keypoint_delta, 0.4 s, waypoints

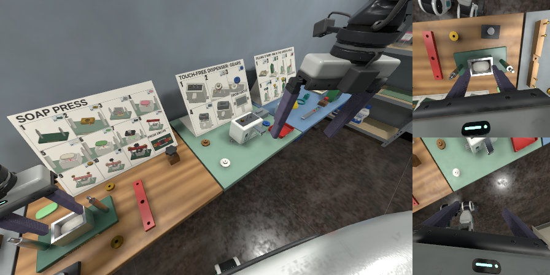R 239 231 257, 0 100 0, 100 0 2, 128. L -380 408 114, 0 100 0, -77 0 -63, 65. Base. Camera 1277, 0 70 72, 100 0 0

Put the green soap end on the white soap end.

R500500500 L460496522534500481465500519 B500500500
